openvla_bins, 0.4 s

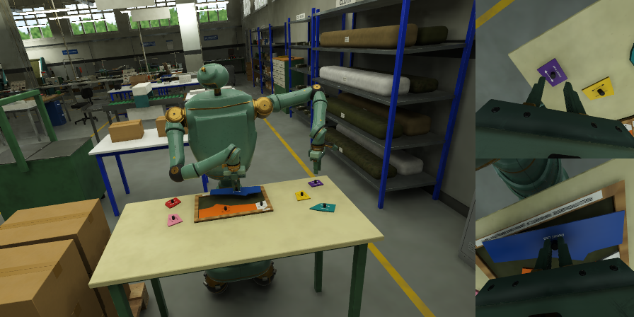R -7 156 1461, 10 88 47, 100 -8 -5, 13. L 428 62 1488, 10 92 39, -54 38 -75, 37. Base. Camera 768, -9 -92 -39

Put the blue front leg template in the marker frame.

130 141 132 126 105 118 0 128 128 128 128 128 128 86 128 128 128
